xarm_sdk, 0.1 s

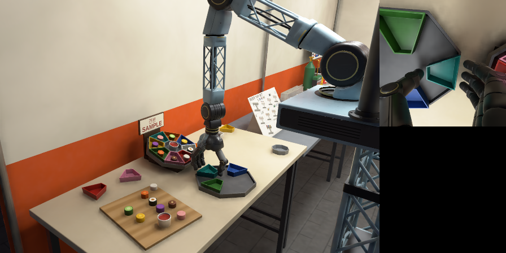R 548 43 44, 3 0 -100, 100 4 3, 90, tips 0 -57 176, 30 56 178, 0 56 178, -30 55 178. Camera -190 1100 717, 59 -73 -34, -77 -64 1
arm.set_servo_cartesian([548.2, 43.1, 44.0, 178.5, 0.2, 92.3])
arm.set_gripper_position(503)
arm.move_thumb(0.0, -57.4, 175.7)
arm.move_index(30.3, 56.0, 177.8)
arm.move_middle(0.0, 56.0, 177.7)
arm.move_ring(-30.3, 55.5, 177.6)

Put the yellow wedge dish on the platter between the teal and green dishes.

arm.set_servo_cartesian([547.9, 39.1, 67.9, 178.5, 0.2, 92.3])
arm.set_gripper_position(512)
arm.move_thumb(0.0, -59.4, 175.7)
arm.move_index(30.3, 57.0, 177.8)
arm.move_middle(0.0, 57.0, 177.7)
arm.move_ring(-30.3, 57.5, 177.6)
